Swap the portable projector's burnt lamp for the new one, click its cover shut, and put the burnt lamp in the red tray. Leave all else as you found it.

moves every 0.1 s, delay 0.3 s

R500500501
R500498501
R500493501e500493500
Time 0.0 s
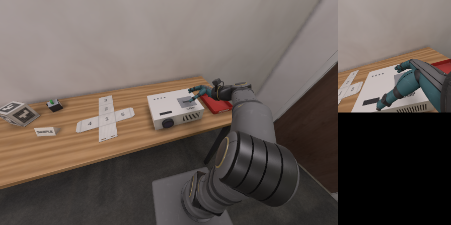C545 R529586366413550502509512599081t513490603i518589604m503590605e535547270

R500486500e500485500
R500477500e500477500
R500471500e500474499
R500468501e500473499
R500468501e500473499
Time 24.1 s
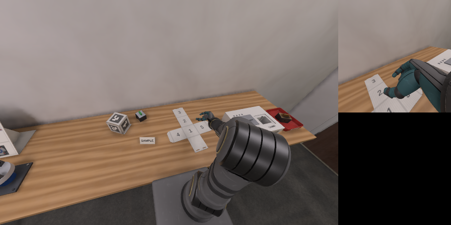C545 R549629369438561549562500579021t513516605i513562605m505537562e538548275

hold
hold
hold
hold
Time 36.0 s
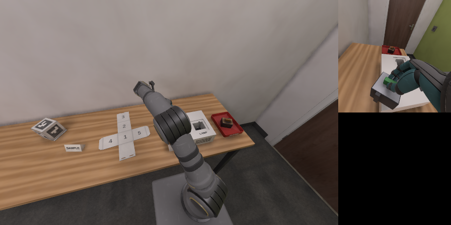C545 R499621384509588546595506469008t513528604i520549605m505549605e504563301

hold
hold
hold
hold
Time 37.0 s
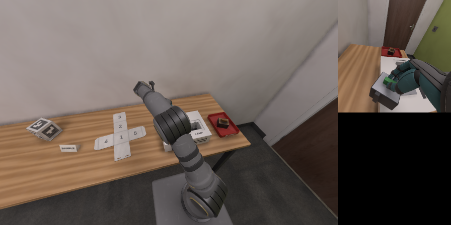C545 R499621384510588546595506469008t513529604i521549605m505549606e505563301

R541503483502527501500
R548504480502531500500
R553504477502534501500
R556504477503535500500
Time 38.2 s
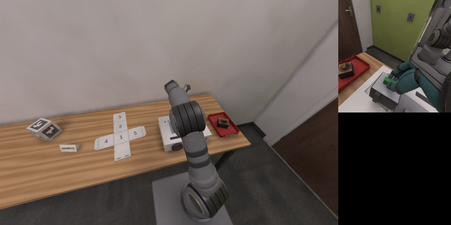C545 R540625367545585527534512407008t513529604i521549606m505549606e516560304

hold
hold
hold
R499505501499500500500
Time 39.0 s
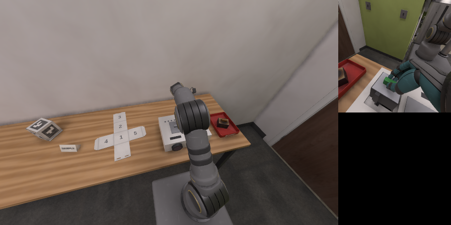C545 R544629365547585523525512404008t513528604i521549605m505549605e519560306

R499510499e504502505
R498507497499501501500e504500502
R498504497498501501500e504501502
R500503499495501503500
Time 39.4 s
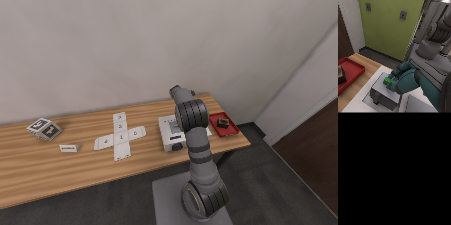C545 R544633365548585521525510404008t513528604i521549605m505549605e519562309

R502504503492500504500
R503505506490500506500
R504506507490501506500e510514518
R504506506493501504500e510512515
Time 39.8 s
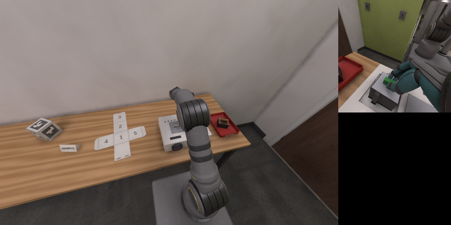C545 R543636365548586519525507403008t513528604i521549605m505549605e521563310

R504506505
R502504503
R501502501
hold
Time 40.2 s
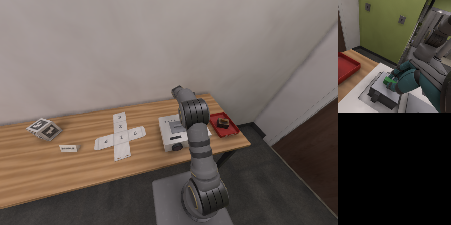C546 R544638366542590509523498403008t513528604i521549605m505549605e523567316

hold
hold
R500506500
R500513500e505504506
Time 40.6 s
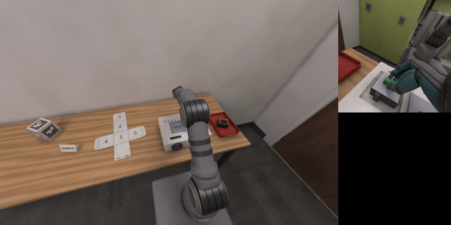C546 R545639367542590508524497403008t513528604i521549605m505549605e524568317

R500519500e506506508
R501521501e508507509
R501520501e508508509
R500519501
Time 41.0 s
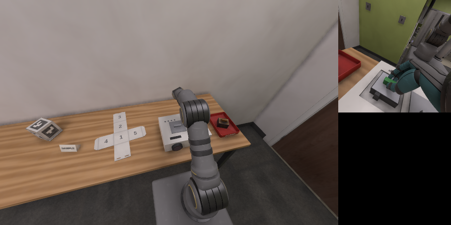C545 R545642367542590508524497403008t513528604i521549605m505549605e524569318

R500516500
R500513500t501507498i499496499m500496498
R500509500t500502499i500499499m500499499e504504504
Rt500499500i500501500m500501500
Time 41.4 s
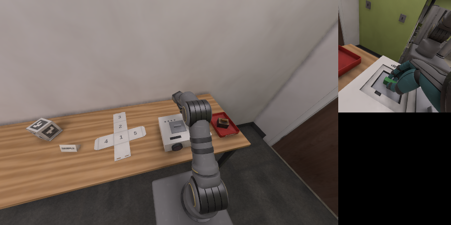C545 R545649367542590508523497403008t513529604i521549605m505549605e526571320

R500502500t500499500
Rt500498500i500502500m500502500
Rt500498500i500503500m500503500
Rt500498500m500504500
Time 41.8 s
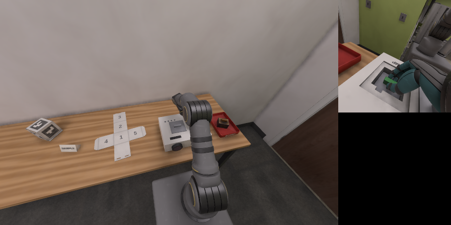C545 R545652367542590508523497403009t513527604i521550605m505549605e527573322

Rt500499500m499504500
Rm499505501
Rm499505501
R500500499m499505501
R500495499m499505501
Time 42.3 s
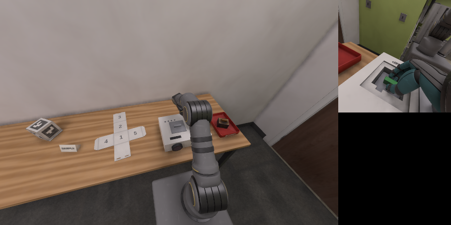C546 R544652367542590508523497403014t513525604i521553606m505550605e527573322

R500487499500500500500t500498500i500502500m499508501
R500476498i500503500m500510501
R501469499t500498500i499503500
R501469500t500497500i499503500m501502500
R501473500m501498499
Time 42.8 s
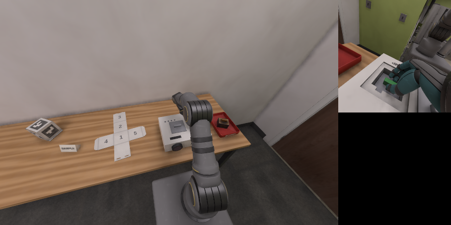C546 R544651367542590508523497403016t513525604i521553606m504553605e528572321

R500483500
hold
Rm500499500
hold
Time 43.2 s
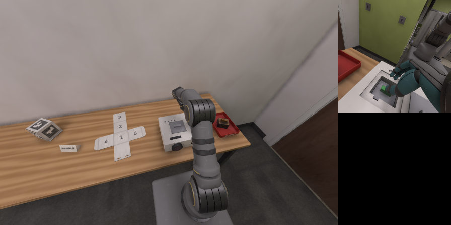C545 R545641367542590508523497403024t512522604i520557606m505560606e528568318

hold
Rt500499500i500502500
Rt500492502i499509502m499494497
Rt500481501i497520501m499482481
Rt500474500i496526499m499481468
Rt500476498i495522497m501488467
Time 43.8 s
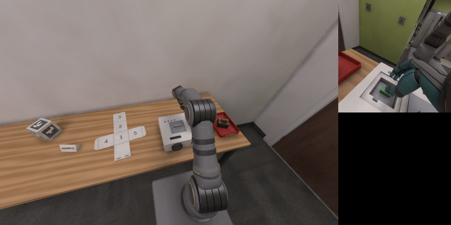C545 R544639367542590508523497403024t512521604i520558606m506558605e528568318

Ri495512497m501497479
Rm501498491
Rm500499495
Rm500499496
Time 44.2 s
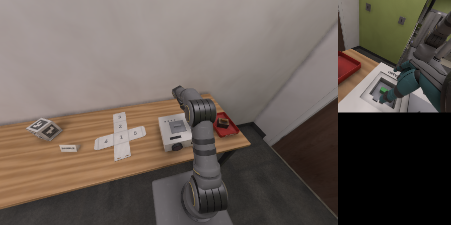C545 R544639367542590508523497403052t512496605i516585606m505538575e528568318

R503498502500498500500m500500497
R507496505500495499500
R516495511501489499500t500502501i500498501
R526497518501482498500
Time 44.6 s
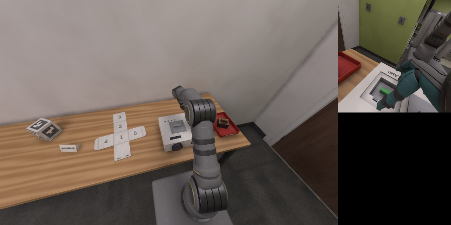C545 R544639367542590508523497403060t512490603i513589604m505536564e528568318

R536498526502474497500t500504501i500496501
R543500532503468495500t500508502
R545500536504464495500t500503501i500497501
R543500539505462495500t500503501i500496501
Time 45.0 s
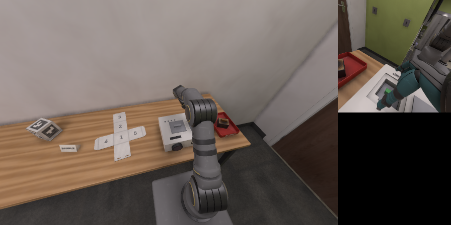C545 R549638370542590513533498406058t512491604i513587604m505536562e529567317

R537500540505461496500t500506501i500492502m500500498
R530499541506460496500t500503500i500497500m500501500
R522500541506460497500t501500500m500501500
R515500540507460497500t500496499i500505499m500500501
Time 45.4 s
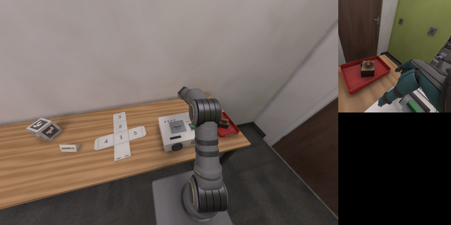C545 R563638382538587531566498425052t512496605i513583606m505536562e532565315

R507500537507461498500t500501499i500499499
R500500534507461499500t500502499
R494500530507461500500i500497499
R488500526507460500500t500504500i500497500
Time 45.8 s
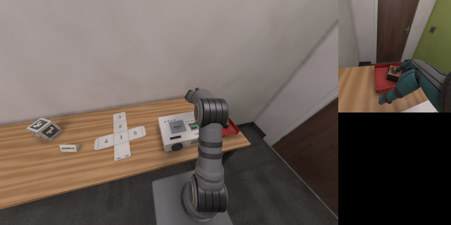C545 R571638397522583551592498462049t513498605i513581606m505537562e535563313

R483499520507461501500t500505500i500495500
R478500513506463502500t500505500
R476502507505466504500t500504500i500495500
R474503501504467504500t500504500
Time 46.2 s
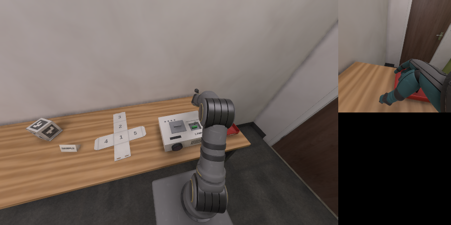C545 R569638408498579562600498506044t513500604i513577605m505537562e537561310

R472503497504467504500i500496500
R469501491504466505500t500501500i500498500
R465499486504463506500
R462497478504462506500t500505500i500495500m500500499
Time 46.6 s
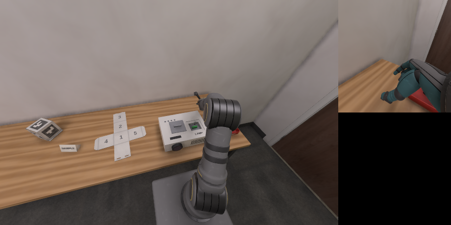C545 R561638412471575560589499545036t513506605i513571605m505537562e542559307

R462496470505461507500t500502500i500497500m500499500
R463495462505461507500t500504500i500497500m500500501
R466495455504461508500t500501500i500498500m500500501
R469495449503461508500t500505500i500494500m500500499
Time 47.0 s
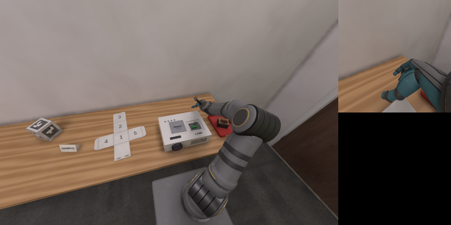C545 R548640407445571545564501577032t513508605i513568605m505537562e564563301

R471496445502461508500t500502500i500497500m500500499
R475497445501463507500t500505500i500498500
R478498448501467507500i500496500
R483499457500473505500t500507499i501492499m500500498e515536485
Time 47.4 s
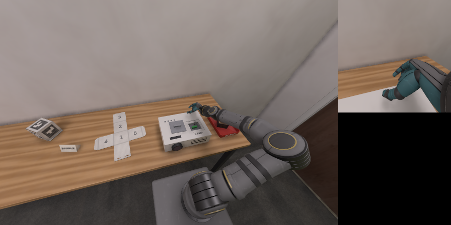C545 R536639392426565518525501597026t513511605i513564605m505536563e587579289

R487500467500480504500t500501500i500499500m500500501e509526491
R492500479499487503500t500501500i500503500
Rt500499500
R498499497
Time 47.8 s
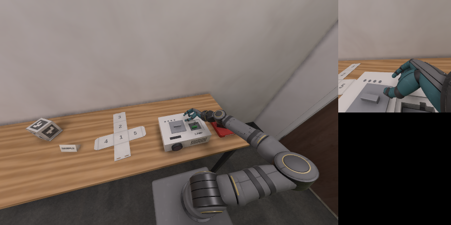C545 R529638375420560492491500600020t513516605i513560605m505536562e596594281

R499499500500499500500
hold
hold
hold
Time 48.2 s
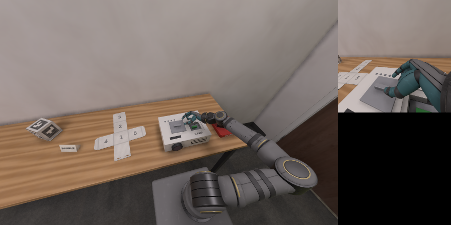C545 R526638367420557480476500597019t513517604i513562605m505536563e598598279

hold
hold
R499501501
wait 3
R493505498500502500500
R487511496500503500500t500505500i500496500m500500499
